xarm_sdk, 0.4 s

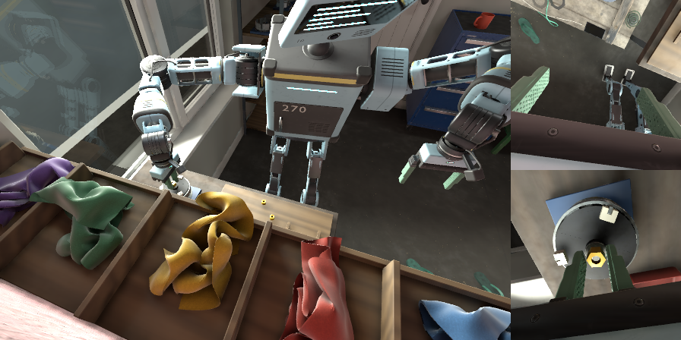R 431 -470 931, 0 -1 -100, 99 -16 0, 26. L 432 340 1122, 0 0 -100, 0 -100 0, 110. Base. Camera 940 -54 1685, -63 -12 -76, -18 98 -1
right.set_servo_cartesian([430.5, -470.4, 931.0, -180.0, 0.4, 80.8])
right.set_gripper_position(203)
left.set_servo_cartesian([432.4, 340.1, 1121.9, -180.0, 0.0, 0.0])
left.set_gripper_position(850)
base.move(0.0, 0.0, 0.0)

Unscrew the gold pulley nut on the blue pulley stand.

right.set_servo_cartesian([431.1, -469.8, 931.9, -180.4, 0.4, 28.0])
left.set_servo_cartesian([432.5, 340.2, 1121.6, -180.0, 0.0, 0.0])
base.move(0.0, 0.1, 0.0)
